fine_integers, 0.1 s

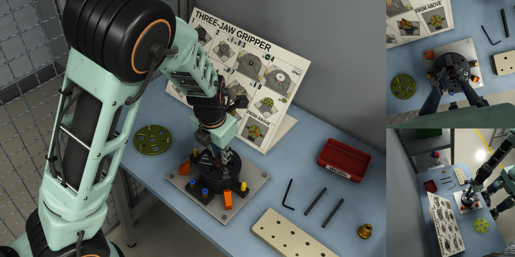R 464 28 111, 26 0 -97, 0 -100 0, 20. Base. Camera -28 -317 867, 50 45 -74, 67 -74 1
46425,2794,11098,31133,13,4079,2029,0,0,0

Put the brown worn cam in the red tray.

46425,2794,12498,31136,5,4070,41,11,-4,-1
